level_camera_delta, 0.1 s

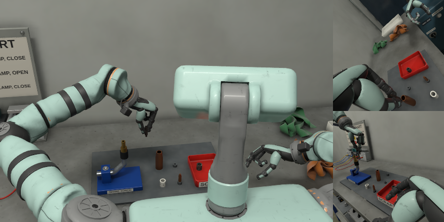R 254 658 760, -69 64 -34, -44 0 90, 26, tips 13 13 104, 13 66 105, 5 37 62. L -50 594 863, -1 100 0, -84 -1 -54, 1, tips 14 -28 105, 15 -44 106, 5 -38 53. Base. Camera 805, 1 52 85, 100 -1 0

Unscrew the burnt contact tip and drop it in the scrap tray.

R500500500500500500501t500499499i500500500m500500500 L553513507503505500499t501488497i501506498m500500500 B500500500
